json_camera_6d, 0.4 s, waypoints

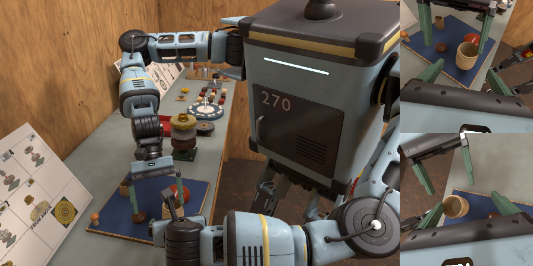R -108 189 750, 19 97 -14, -97 17 -15, 110. L -61 220 714, -16 9 98, 98 -9 17, 100. Base. Camera 638, 1 -87 -49
{"right": {"position": [-0.108, 0.189, 0.750], "rotation": [0.119, -0.165, -0.979, -0.975, 0.170, -0.147], "gripper": 0.110}, "left": {"position": [-0.061, 0.220, 0.714], "rotation": [-0.104, -0.992, 0.078, 0.981, -0.089, 0.172], "gripper": 0.100}, "base": [0.000, 0.000, 0.000]}

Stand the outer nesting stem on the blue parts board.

{"right": {"position": [-0.108, 0.195, 0.751], "rotation": [0.116, -0.164, -0.980, -0.975, 0.170, -0.144], "gripper": 0.110}, "left": {"position": [-0.062, 0.223, 0.719], "rotation": [-0.095, -0.993, 0.074, 0.984, -0.083, 0.160], "gripper": 0.100}, "base": [0.000, 0.000, 0.000]}
